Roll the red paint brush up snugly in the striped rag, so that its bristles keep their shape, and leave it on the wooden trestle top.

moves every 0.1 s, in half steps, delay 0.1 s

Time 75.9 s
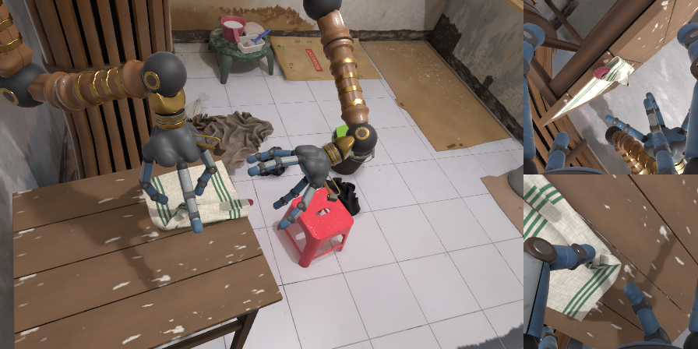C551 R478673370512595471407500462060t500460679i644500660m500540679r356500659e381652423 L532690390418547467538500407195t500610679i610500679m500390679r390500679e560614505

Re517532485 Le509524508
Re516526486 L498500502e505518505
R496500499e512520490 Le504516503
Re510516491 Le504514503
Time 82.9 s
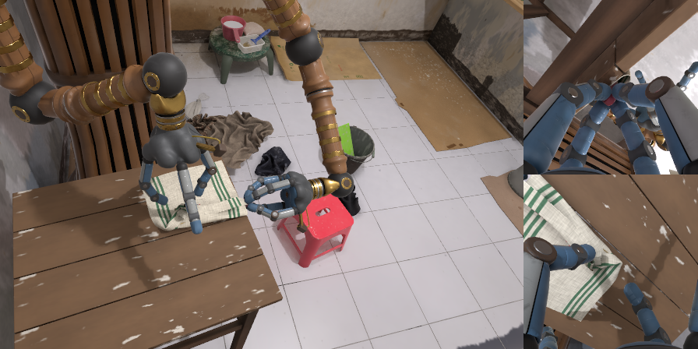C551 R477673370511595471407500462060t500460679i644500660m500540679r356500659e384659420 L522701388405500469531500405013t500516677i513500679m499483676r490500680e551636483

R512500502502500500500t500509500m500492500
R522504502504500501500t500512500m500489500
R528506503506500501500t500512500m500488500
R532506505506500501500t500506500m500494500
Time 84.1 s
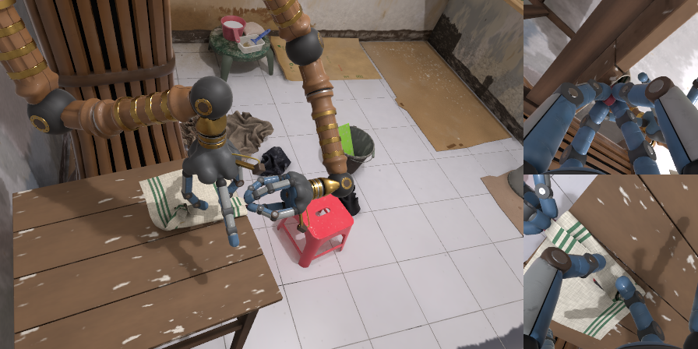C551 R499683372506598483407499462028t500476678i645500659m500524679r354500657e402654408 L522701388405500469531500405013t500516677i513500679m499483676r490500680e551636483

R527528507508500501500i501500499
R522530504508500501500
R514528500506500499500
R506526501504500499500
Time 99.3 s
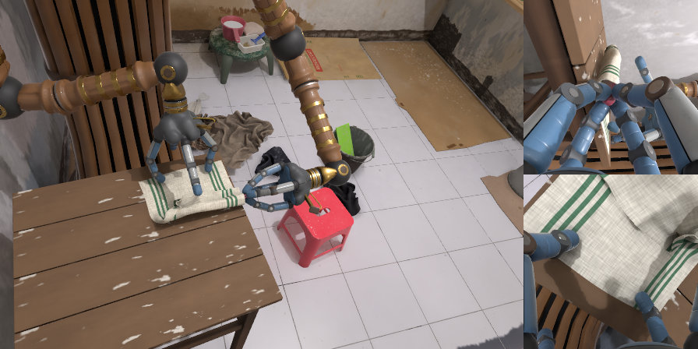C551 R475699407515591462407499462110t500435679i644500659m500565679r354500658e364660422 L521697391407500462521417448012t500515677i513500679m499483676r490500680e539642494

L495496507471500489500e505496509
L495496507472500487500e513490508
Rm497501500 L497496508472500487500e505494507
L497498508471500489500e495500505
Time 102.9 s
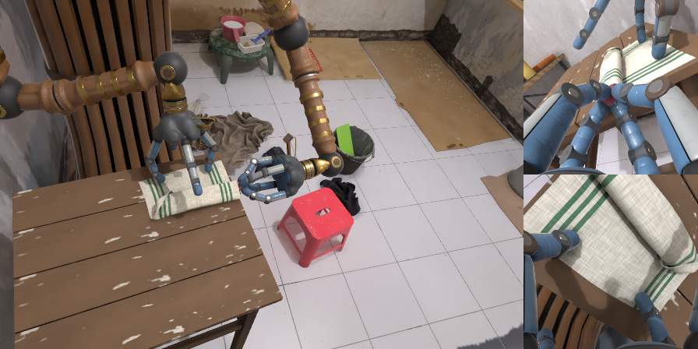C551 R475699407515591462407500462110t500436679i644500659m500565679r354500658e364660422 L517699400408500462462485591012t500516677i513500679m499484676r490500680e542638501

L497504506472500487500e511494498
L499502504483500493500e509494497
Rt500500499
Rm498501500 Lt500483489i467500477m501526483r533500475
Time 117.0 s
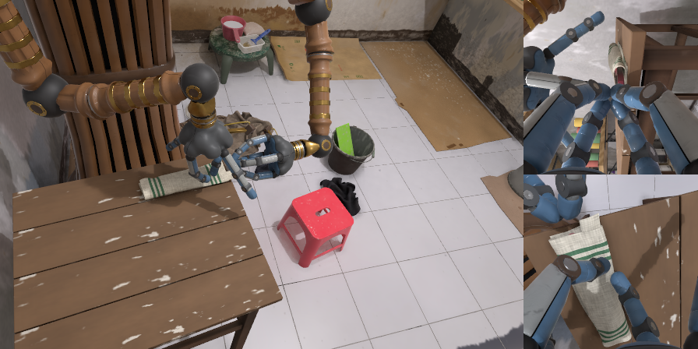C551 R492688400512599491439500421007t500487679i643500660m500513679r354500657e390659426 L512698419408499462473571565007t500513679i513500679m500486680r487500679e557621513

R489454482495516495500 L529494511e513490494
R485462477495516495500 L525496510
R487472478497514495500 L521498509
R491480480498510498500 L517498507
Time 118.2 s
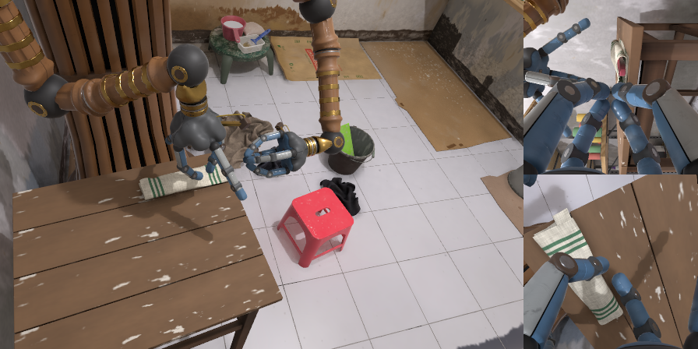C551 R488676390515598484428500430022t500478679i643500660m500520678r354500657e389659426 L522696421408499462473571565019t500520679i519500679m500481678r481500678e560619513

R472480463497502495500t500483500m500518501 L519484505t500517500i518500500m500482500r482500500
R469476456497502495500t500483500m500518500 L523480506t500518500i518500500m500482500r481500500e515484496
R466474450495502495500t500483500m500519500 L526478504t500518500i519500501m500481501r481500501e515484496
R462472445493502495500t500483500m500519500 L528478503t500518500i519500501m500481501r481500501e501496504
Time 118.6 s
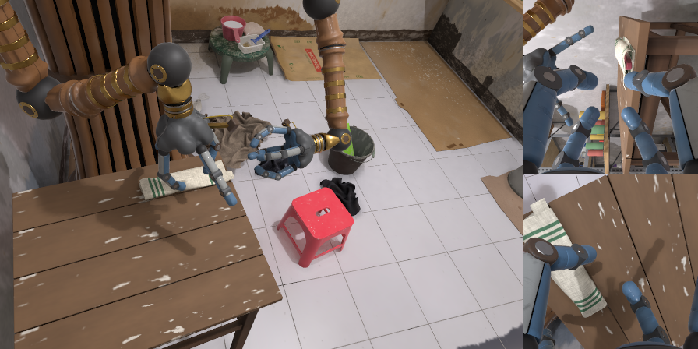C551 R482671380519596481427501431066t500456679i643500660m500542679r354500657e386659424 L527692422407500462473571565064t500543679i541500679m500459679r459500679e562615513

R463472443493502495500t500483500m500519500 L530476503t500517500i519500500m500481500r482500500e490506509
R462472445493502495500t500483500m500518500 L527476507t500517500i518500500m500482500r482500500e497502506
R462474449493502495500t500483500m500518500 L525478506t500517500i518500500m500482500r482500500e506494501
R465478454493502495500t500483500m500518500 L522480504t500517500i518500500m500482500r482500500
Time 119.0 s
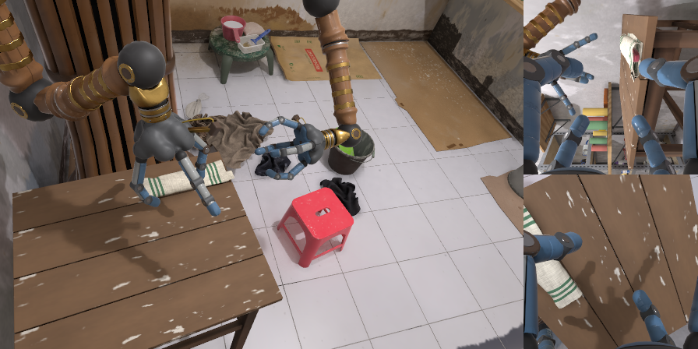C551 R474665368523594476427500432111t500434679i643500660m500565679r354500657e382660422 L534687423408500462473571565110t500565679i564500679m500436679r436500679e562615516

R470480461494502497500t500486500m500515500 L520484503t500514500i516500500m500484500r484500500
R475482468496502497500 L516486503
R480486472496502497500 L512488502
R488492484 L506492503
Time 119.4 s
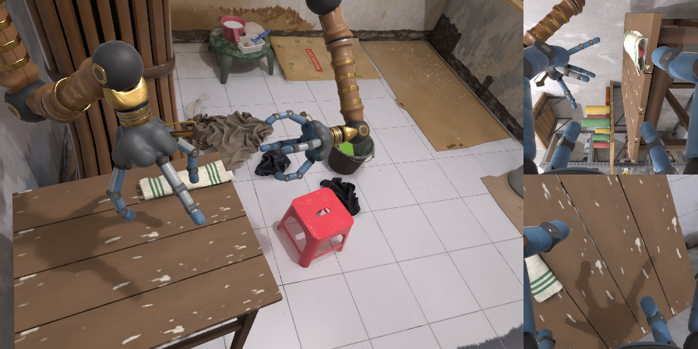C551 R469661360525593473426500433139t500420679i643500660m500579679r354500657e381660422 L538684424408500462473571565138t500579679i579500679m500421679r421500679e563613516

R495498495498500500500 Lt500501500
hold
hold
R498498502
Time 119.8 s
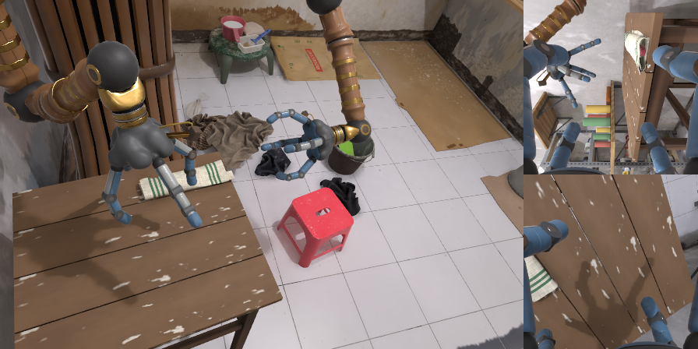C551 R468661359525593472426500433140t500420679i643500660m500579679r354500657e380660422 L538684424408499462473571565140t500580679i580500679m500420679r421500679e563613516

hold
hold
hold
hold
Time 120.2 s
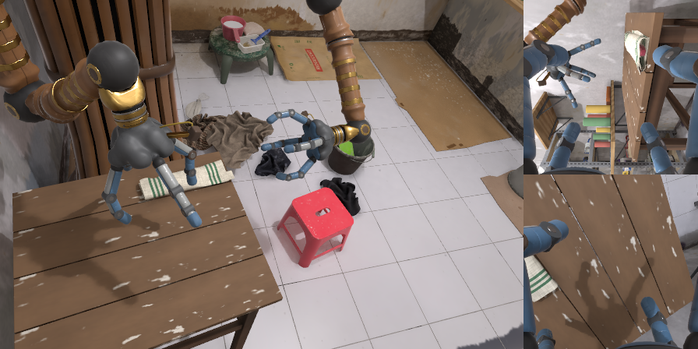C551 R468661359525593472426500433140t500420679i643500660m500579679r354500657e380660422 L538684424408499462473571565140t500580679i580500679m500420679r421500679e563613516

hold
hold
hold
hold
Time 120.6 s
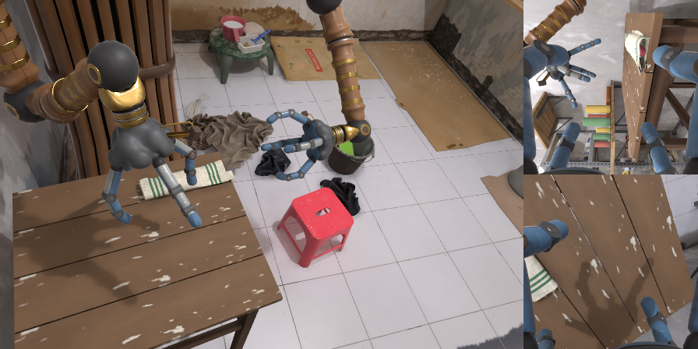C551 R468661359525593472426500433140t500420679i643500660m500579679r354500657e380660422 L538684424408499462473571565140t500580679i580500679m500420679r421500679e563613516

done
